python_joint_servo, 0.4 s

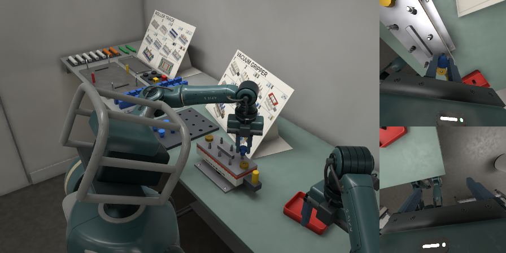R joints 125 58 -88 104 -63 115 -128, 376 -282 200, 0 0 -100, 0 -100 0, 110. L joints 111 28 -93 78 -73 100 -83, 518 138 124, 1 0 -100, 72 -70 1, 23. Torso joints 254. Base. Camera -160 -534 821, 48 69 -54, 82 -57 -1
right.servo_j([2.177, 1.020, -1.538, 1.816, -1.096, 2.009, -2.232])
right.gripper.move(0.110)
left.servo_j([1.944, 0.484, -1.629, 1.357, -1.281, 1.741, -1.452])
left.gripper.move(0.023)
torso.move(0.254)
base.move(0.000, 0.000, 0.000)

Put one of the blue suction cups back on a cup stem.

left.servo_j([1.944, 0.476, -1.630, 1.344, -1.278, 1.750, -1.457])
left.gripper.move(0.040)
